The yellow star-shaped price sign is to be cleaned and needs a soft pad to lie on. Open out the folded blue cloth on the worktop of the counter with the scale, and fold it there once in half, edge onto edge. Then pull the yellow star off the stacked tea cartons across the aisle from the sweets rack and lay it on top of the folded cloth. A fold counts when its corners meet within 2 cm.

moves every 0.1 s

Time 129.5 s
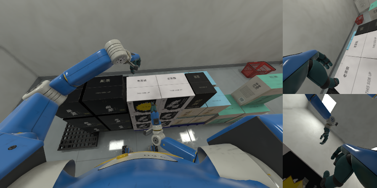C555 R516650330488512599498401512028t516517607i516576608m506544575e584626238 L493598368503599511457512410044t515482624i521423625m504423625e407578301 E495555

R484530499513502502500i500501500 L534495525489507503500
R488522498510501501500 L526496518492505502500
R493513499506501501500 L516497510495503501500
R497505499 L506497503
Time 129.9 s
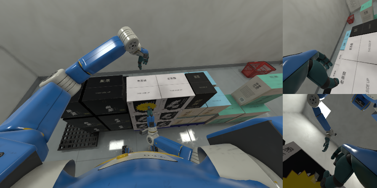C555 R512659329490499599501400499028t516517606i516577607m506544575e568629247 L502597374500600499451500413044t515482624i521423625m504423625e422571309 E495555

R499501498
R500499498 L498498498501500500500
hold
R500500500 L499501499
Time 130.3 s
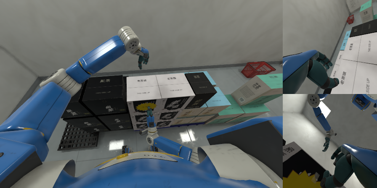C555 R512659329490499599500400499028t516517606i516577607m506544575e568630248 L502597375500600500451500413044t515482624i521423625m504423625e422571310 E495555

R500504500e500505502 L500504499e501506500
R500510499e500511502 L500509499e501512500
R500515499e500517501 L500515499e501517500
R500520500e498520502 L500520499e500520500
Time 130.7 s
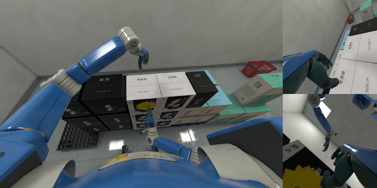C555 R512659329490500599500400500028t516517606i516577607m506544575e568628248 L502598375500600500451500413044t515482624i521423625m504423625e422570310 E495555

R500525500e495522504 L500525499e500523499
R500523499e497521502 L499523499e500523500
R500520499e499521501 L499520499e501522500
R500518499e500520500 L500517499e501520500
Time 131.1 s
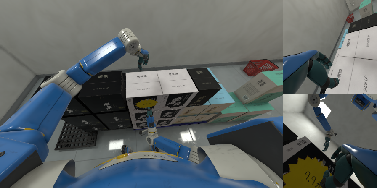C555 R512661329490499599500400499028t516517606i516577607m506544575e567629249 L502599375500600500451500413044t515482624i521424625m504423625e422571309 E495555

R500519499e499521501 L500519498e501520500
R500518499e500521500 L500518499e501519501
R500519499e500521501 L500519499e501520500
R500520499e499521501 L500519499e501521500
